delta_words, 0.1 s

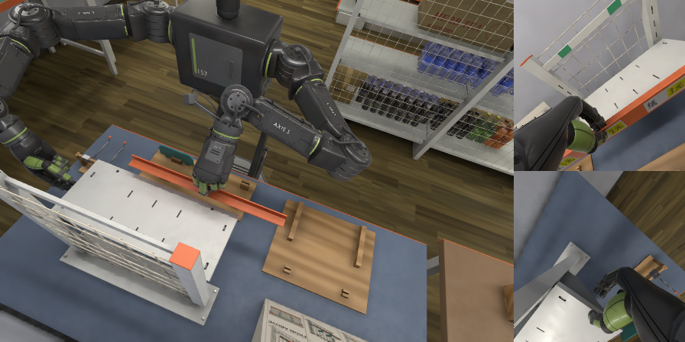R -419 641 361, 86 39 -34, -38 92 10, 30, tips 15 24 124, 23 69 126, 6 69 126, -10 40 66, -22 40 59. L -58 577 336, -3 100 -3, 37 4 93, 0, tips 15 -40 124, 23 -52 125, 5 -52 124, -10 -43 56, -22 -41 51. Base. Camera 1632, 9 83 56, 99 -11 0

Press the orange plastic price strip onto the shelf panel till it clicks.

R right 0 open 1t500500500i500500500m500501500r500500500l500500499 L left 41 away 17 tipaway 0t501480491i498509496m500509495r500500500l500500500
